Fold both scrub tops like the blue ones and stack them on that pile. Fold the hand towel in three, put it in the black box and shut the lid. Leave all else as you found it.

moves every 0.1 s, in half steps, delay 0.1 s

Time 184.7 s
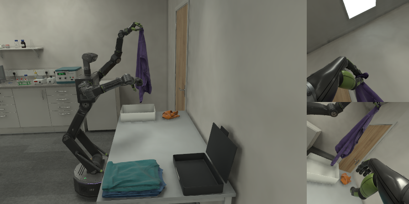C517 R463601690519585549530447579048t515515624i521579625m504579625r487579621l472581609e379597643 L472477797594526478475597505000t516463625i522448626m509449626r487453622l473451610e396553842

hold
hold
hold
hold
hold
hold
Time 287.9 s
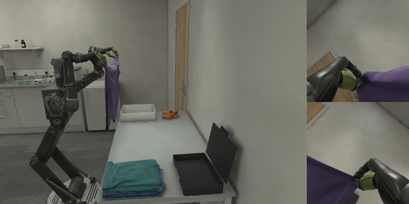C517 R420540599573567514566426512000t515539625i522552626m506552626r487547622l472549609e372591553 L418539731574568500432574499000t515465624i522451625m508451626r488453622l472451609e361582781

hold
hold
hold
hold
hold
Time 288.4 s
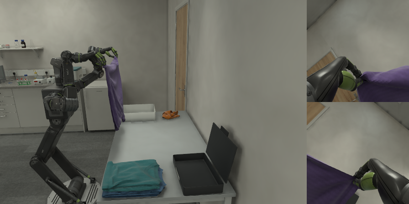C517 R418539599573567514566426512000t515539625i522552626m506552626r487547622l472549609e372591553 L417538732574567500433574499000t515465624i522451625m508451626r488453622l472451609e361582781

hold
hold
hold
hold
hold
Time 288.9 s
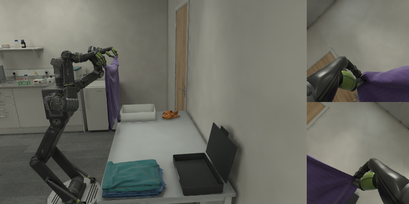C517 R419539599573567514566426512000t515539625i522552626m506552626r487547622l472549609e372591553 L417539731574567500433574499000t515465624i522451625m508451626r488453622l472451609e361582781

hold
hold
hold
hold
hold
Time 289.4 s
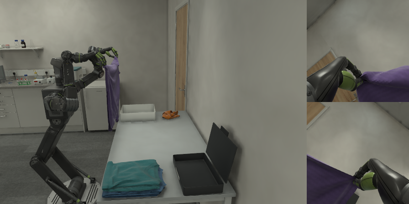C517 R419539599573567514566426512000t515539625i522552626m506552626r487547622l472549609e372591553 L417539731574567500433574499000t515465624i522451625m508451626r488453622l472451609e361582781

hold
hold
hold
hold
hold
